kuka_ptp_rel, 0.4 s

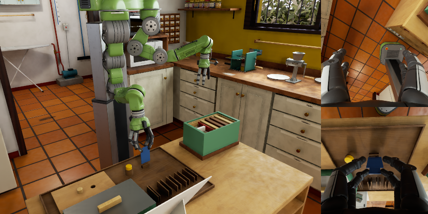R joints 39 -27 16 120 44 -122 -57, 294 -364 111, 15 -9 -98, 50 87 0, 37, tips 19 -27 147, 18 27 147, -18 22 149, -18 -21 149. L joints 27 -39 96 55 59 -147 122, 395 354 256, 0 0 -100, 0 -100 0, 126, tips 18 74 147, 18 -74 147, -18 -74 147, -18 74 147. Torso joints 832. Base. Camera 787 -1255 725, -38 85 -38, 92 40 -1

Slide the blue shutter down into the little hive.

R: PTP_REL {A1 -6.45, A2 -2.77, A3 0.97, A4 2.05, A5 -0.98, A6 -0.10, A7 6.53}
